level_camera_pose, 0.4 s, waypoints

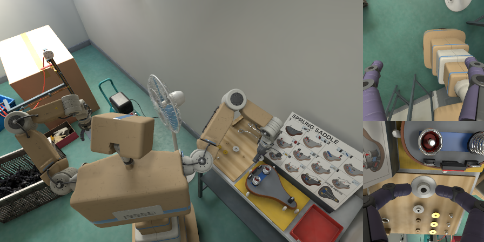R 358 1074 597, 0 100 0, -76 0 -65, 33, tips 0 -25 130, 0 25 131. L -527 939 682, 0 100 0, 99 0 13, 126, tips 0 75 146, 0 -74 147. Base. Camera 1203, -5 77 63, 100 7 0
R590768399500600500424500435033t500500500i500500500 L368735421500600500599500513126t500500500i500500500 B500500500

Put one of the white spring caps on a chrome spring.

R598763387500600500424500435018t500506498i500490496
